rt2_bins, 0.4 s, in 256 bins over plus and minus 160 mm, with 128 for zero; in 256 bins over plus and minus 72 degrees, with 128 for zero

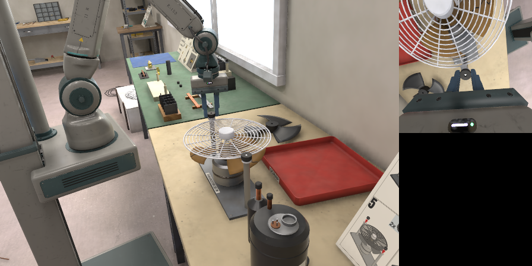R 418 -161 174, 0 0 -100, -90 44 0, 25. Camera -35 -970 560, 40 80 -44, 87 -48 -8

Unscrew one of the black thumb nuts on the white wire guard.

0 128 128 128 128 128 219 222
